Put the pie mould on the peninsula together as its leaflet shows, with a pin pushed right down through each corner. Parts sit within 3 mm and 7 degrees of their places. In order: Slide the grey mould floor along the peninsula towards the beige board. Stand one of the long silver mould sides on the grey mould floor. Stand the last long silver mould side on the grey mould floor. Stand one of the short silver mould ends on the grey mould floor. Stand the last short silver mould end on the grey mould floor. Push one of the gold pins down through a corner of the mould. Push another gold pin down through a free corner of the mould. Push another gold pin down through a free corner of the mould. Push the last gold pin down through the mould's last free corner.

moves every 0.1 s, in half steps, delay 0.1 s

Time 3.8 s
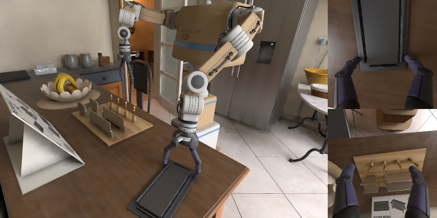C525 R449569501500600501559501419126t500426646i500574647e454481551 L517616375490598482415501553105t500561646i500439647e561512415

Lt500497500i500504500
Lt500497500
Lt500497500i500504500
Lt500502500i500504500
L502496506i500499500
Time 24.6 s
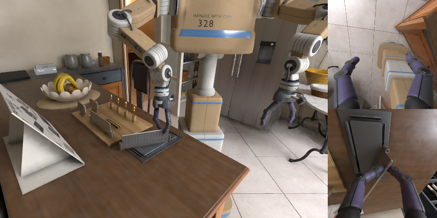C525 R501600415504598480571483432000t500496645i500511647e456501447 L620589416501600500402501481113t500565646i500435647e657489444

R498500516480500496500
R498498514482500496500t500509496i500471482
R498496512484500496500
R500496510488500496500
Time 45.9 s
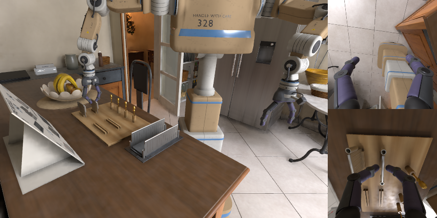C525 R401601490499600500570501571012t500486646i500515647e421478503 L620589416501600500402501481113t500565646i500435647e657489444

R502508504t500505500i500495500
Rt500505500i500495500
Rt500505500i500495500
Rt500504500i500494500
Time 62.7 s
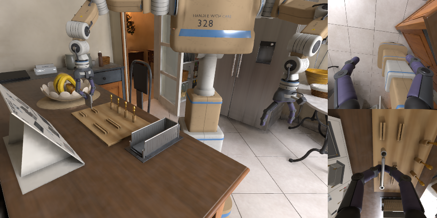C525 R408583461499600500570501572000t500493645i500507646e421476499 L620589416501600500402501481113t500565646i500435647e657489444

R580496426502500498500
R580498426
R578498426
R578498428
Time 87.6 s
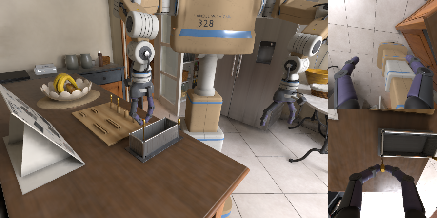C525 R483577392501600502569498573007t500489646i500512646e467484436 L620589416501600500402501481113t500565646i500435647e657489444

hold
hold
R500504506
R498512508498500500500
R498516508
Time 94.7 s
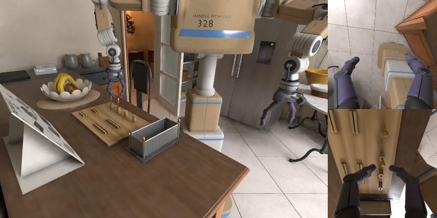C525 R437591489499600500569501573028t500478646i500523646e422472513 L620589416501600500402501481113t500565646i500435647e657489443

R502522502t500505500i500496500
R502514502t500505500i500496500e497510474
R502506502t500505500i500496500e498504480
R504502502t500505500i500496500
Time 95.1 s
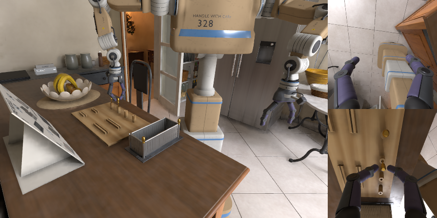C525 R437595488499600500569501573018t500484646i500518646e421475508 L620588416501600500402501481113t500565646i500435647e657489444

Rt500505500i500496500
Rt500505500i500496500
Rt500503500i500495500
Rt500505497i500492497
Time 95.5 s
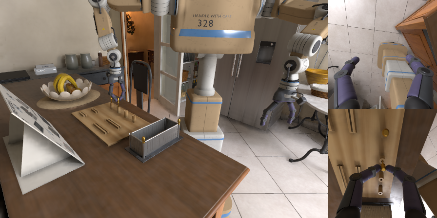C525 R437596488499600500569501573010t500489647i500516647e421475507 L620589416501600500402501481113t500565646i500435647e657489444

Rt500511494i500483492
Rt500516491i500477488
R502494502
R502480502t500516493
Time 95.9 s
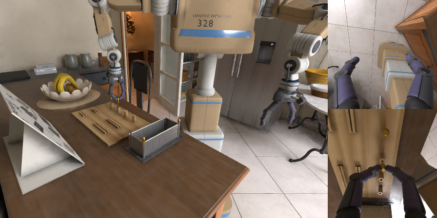C525 R437596488499600500569501573007t500490645i500513646e421475507 L620589416501600500402501481113t500565646i500435647e657489444

R500462502t500515493
R500442502
R502428500
R502432502
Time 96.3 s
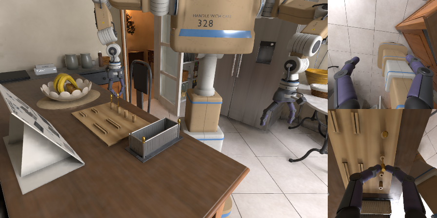C525 R437587488499600500569501573007t500490645i500513646e422471513 L620589416501600500402501481113t500565646i500435647e657489444

R502450502
R502472502
hold
R502496502
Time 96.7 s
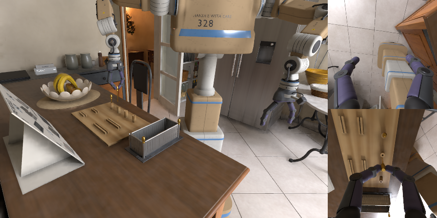C525 R437578488498600500569501573007t500490645i500513646e423465520 L620589416501600500402501481113t500565646i500435647e657489444

hold
R504496500
R510488486
R519482466
R529482441
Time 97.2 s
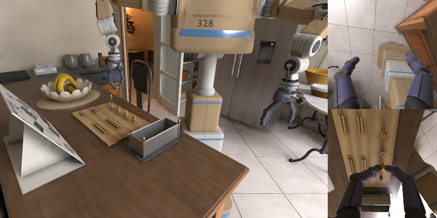C525 R437577487499600500569501573007t500490645i500513646e423465519 L620589416501600500402501481113t500565646i500435647e657489444

R538486421
R550490411500500498500
R558494409
R566496414
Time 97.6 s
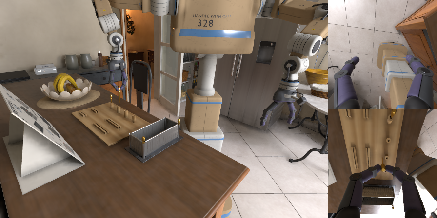C525 R445575472499600500569501573007t500490645i500513646e421471506 L620589416501600500402501481113t500565646i500435647e656489443

R576498422502500500500
R583498432
R591498440
R597496452500500500500e546532391
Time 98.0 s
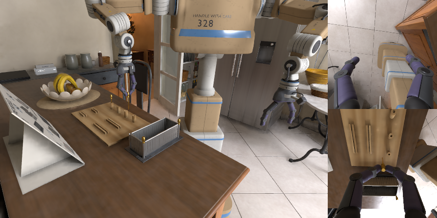C525 R460575454500600501569499572007t500490645i500513646e424482485 L620589416501600500402501481113t500565646i500435647e657489444

R603496464e556516389
R603494474e566502391
R606494482502500498500e574490396
R608494490e586482400
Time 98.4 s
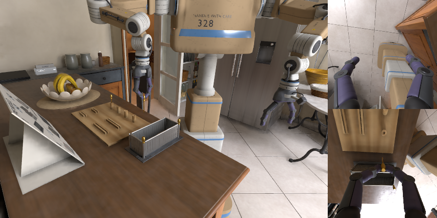C525 R481575445500600501569499573007t500490645i500513646e435486462 L620589416501600500402501481113t500565646i500435647e657489444

R600496496e590478412
R576504502e577484436
R546510503e549494465
R524508503
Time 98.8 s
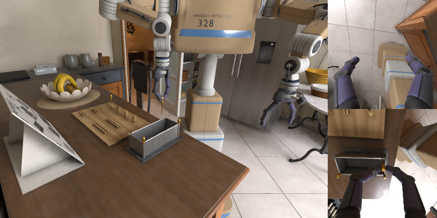C525 R500575444500600502569499573007t500490645i500513646e452483444 L620589416501600500402501481113t500565646i500435647e657489444

R510502504
R504500504
hold
hold
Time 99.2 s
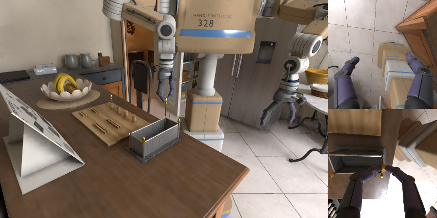C525 R504576444501600502569498572007t500490645i500513646e456483442 L620589416501600500402501481113t500565646i500435647e657489444

hold
hold
hold
R500496504
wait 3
R500506504500500502500
R500516504
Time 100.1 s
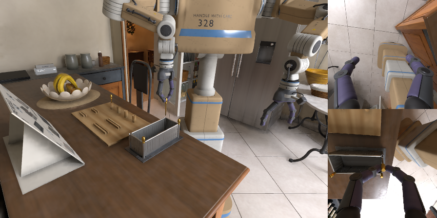C525 R504576444501600502569498572007t500490645i500513646e456483442 L620589416501600500402501481113t500565646i500435647e657489444

R500518504
R500516502
R500510502
R502504502498500500500
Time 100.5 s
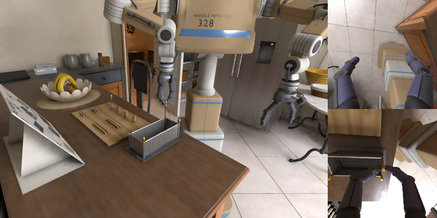C525 R503580444500600502569498573007t500490645i500513646e456486442 L620589416501600500402501481113t500565646i500435647e657489444

hold
hold
R500496504
hold
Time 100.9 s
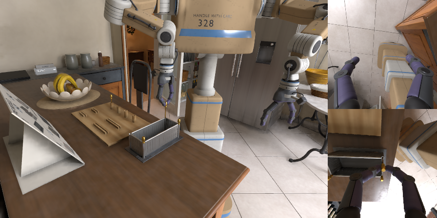C525 R504581444500600501569499573007t500490645i500513646e457486442 L620589416501600500402501481113t500565646i500435647e657489444

R500500502
R502512502
R502526502
R502536502
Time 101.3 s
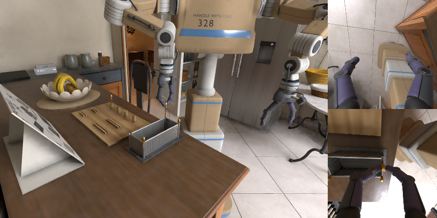C525 R504582444500600501569499572007t500490645i500513646e457487442 L620589416501600500402501481113t500565646i500435647e657489444

R502540504
R500540504
R500536502
R500528502
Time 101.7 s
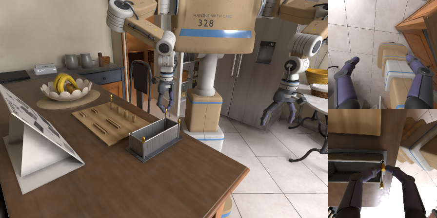C525 R504591444500600502569499573007t500490645i500513646e458493443 L620589416501600500402501481113t500565646i500435647e657489444

R498522502
R500512502
hold
hold
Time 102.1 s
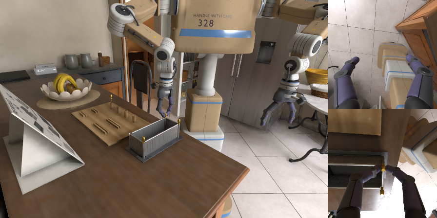C525 R504596444500600501569499573007t500490645i500513646e458496444 L620589416501600500402501481113t500565646i500435647e657489444

hold
Rt500511495i500483492
Rt500504499i500494498
R500498504t500499500i500501500
Rt500497500i500503500
Rt500495500i500504500
Rt500485500i500512500
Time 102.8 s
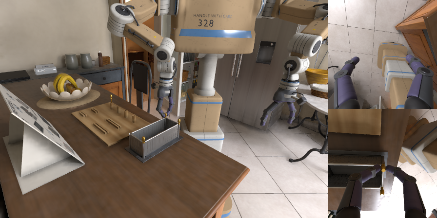C525 R504596444500600501569499573012t500488646i500516646e458496444 L620589416501600500402501481113t500565646i500435647e657489444

Ri500510501
Rt500491500i500506501
Rt500499500i500501500
R500484502t500501500i500499500
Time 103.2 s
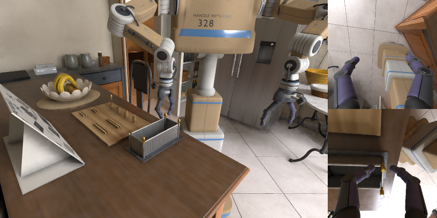C525 R504596444500600501569499573035t500474646i500526647e458497444 L620589416501600500402501481113t500565646i500435647e657489444

R500464500
R482450500
R452446501
R424456504
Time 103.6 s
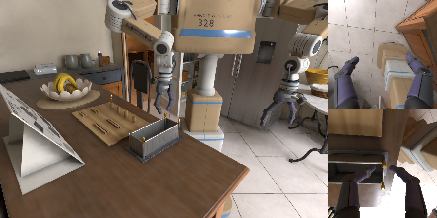C525 R501589444500600501569499572033t500475646i500525646e456493444 L620589416501600500402501481113t500565646i500435647e657489444

R404478506e423462556
R396494508e427476568
R392498510e428482580
R396500518e438484581
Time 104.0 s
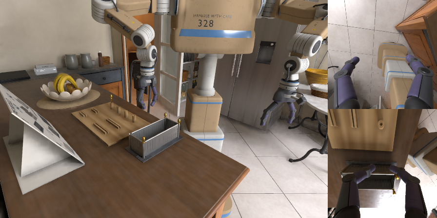C525 R480585445500600501569499573033t500475646i500525646e440485456 L620589416501600500402501481113t500565646i500435647e657489444

R399498526498500502500
R401498534
R409498540
R411498550
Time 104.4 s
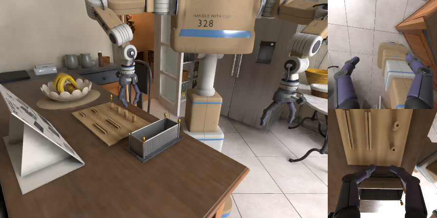C525 R459585450500600501569500572033t500475646i500525646e427482475 L620589416501600500402501481113t500565646i500435647e657489444

R415496560
R420496570
R428498578
R434498586498500502500
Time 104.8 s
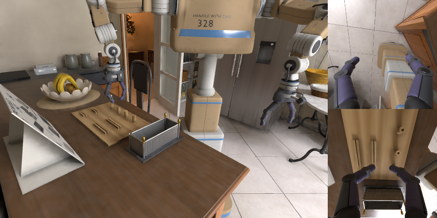C525 R441585463500600501569500573033t500475646i500525646e422479495 L620589416501600500402501481113t500565646i500435647e657489444

R442498593e506482598
R454496597e510484596
R460496599
R470496601
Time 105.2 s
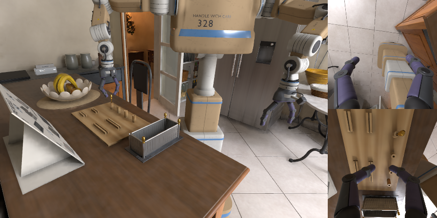C525 R429585482499600500569501573033t500475646i500525646e422475516 L620589416501600500402501481113t500565646i500435647e657489444

R478498599
R486506578e519488554
R491518546
R495520524
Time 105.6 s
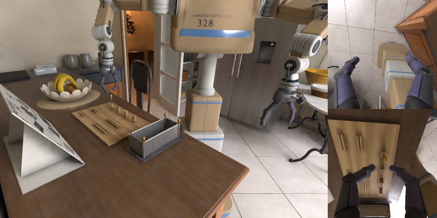C525 R424587500499600500569501573033t500475646i500525646e426471531 L620588416501600500402501481113t500565646i500435647e657489444

R498510510
hold
R502498504
hold
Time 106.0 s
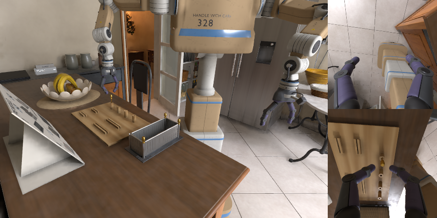C525 R423589502499600500569501573033t500475646i500525646e427472531 L620589416501600500402501481113t500565646i500435647e656489444

hold
hold
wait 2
R504496500
hold
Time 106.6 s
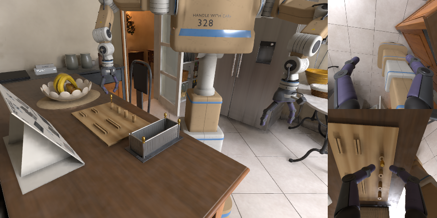C525 R423589502499600500569501573033t500475646i500525646e427472532 L620589416501600500402501481113t500565646i500435647e656489444

hold
R502500502i500499500
R502510502t500504500i500496500
R502518500
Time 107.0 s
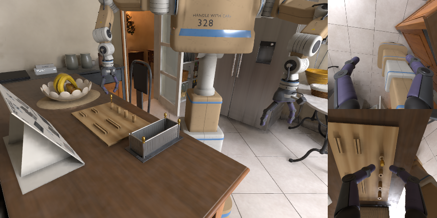C525 R424590502499600500569501573032t500475646i500524646e426472531 L620589416501600500402501481113t500565646i500435647e656489444

R500522500t500504500i500496500
R502522500498500502500t500504500i500496500
R502516504t500504500i500496500
R500508504t500504500i500496500
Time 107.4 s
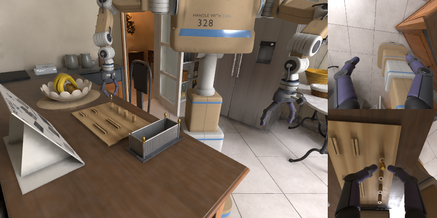C525 R424595502499600499569501573022t500481646i500519646e425475528 L620589416501600500402501481113t500565646i500435647e656489444

Rt500504500i500496500
Rt500504500i500496500
Rt500504500i500496500
Rt500504500i500496500
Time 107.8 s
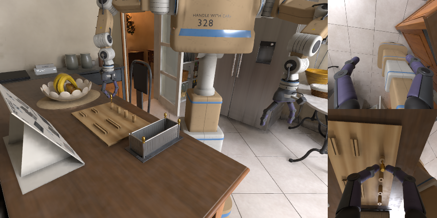C525 R423596502499600499569502573012t500486646i500515646e425476528 L620589416501600500402501481113t500565646i500435647e656489444

Rt500504500i500495500
R502498502t500504498i500492497
Rt500510495i500483492
R502494502t500515492i500477487
R502478502i500478489
R500458502t500515493i500478489
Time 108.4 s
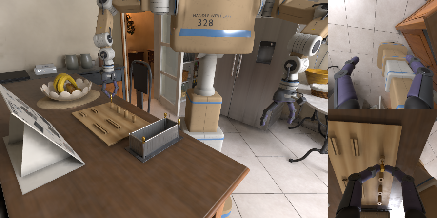C525 R423595502499600499569502573007t500488645i500512646e425476528 L620589416501600500402501481113t500565646i500435647e656489444

R502440502e513468530 Le500500500
R502428502e517462534
R502432502e517466530
R502448502
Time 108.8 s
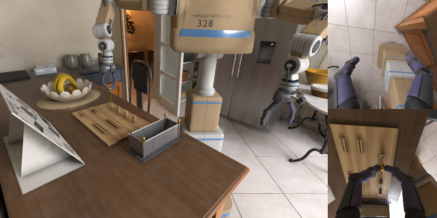C525 R423583502498600499569502573007t500488645i500512646e428469534 L620589416501600500402501481113t500565646i500435647e657489443

R502472502
R502490502
hold
hold
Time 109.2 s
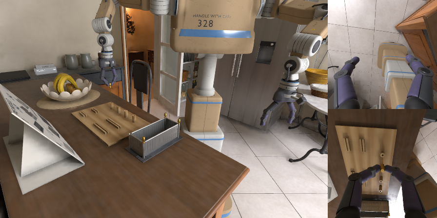C525 R423578502498600499569502573007t500488645i500512646e430465537 L620589416501600500402501481113t500565646i500435647e656489443

hold
hold
R504496504
hold
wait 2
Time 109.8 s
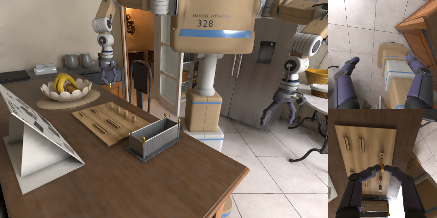C525 R424578502498600499569502573007t500488645i500512646e430465537 L620589416501600500402501481113t500565646i500435647e657489443

R510488482
R517480460
R524480431
R532484409
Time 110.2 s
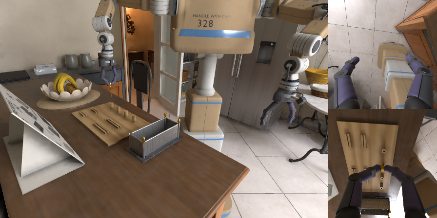C525 R426576496498600499569502573007t500488645i500512646e429465534 L620589416501600500402501481113t500565646i500435647e656489443

R538490399
R540494397
R540496395500500498500
R542496395
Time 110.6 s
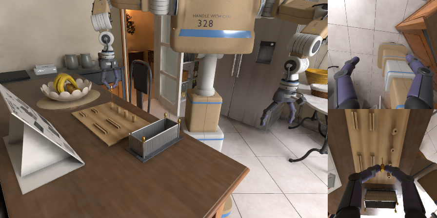C525 R433574474499600499569501573007t500488645i500512646e423469518 L620589416501600500402501481113t500565646i500435647e656489443

R546494395
R548494399
R550496399
R554498401
